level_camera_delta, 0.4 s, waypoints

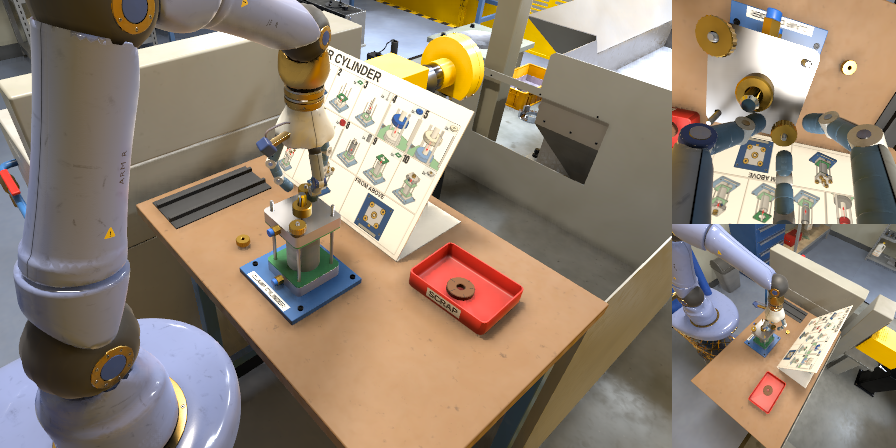R -38 480 684, 0 100 0, -42 0 91, 41, tips 0 -28 146, 24 15 146, -25 14 146. Base. Camera 646, 2 64 77, 100 -3 0

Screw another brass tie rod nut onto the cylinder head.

R493457501500500500501t500500500i500500500m500500500
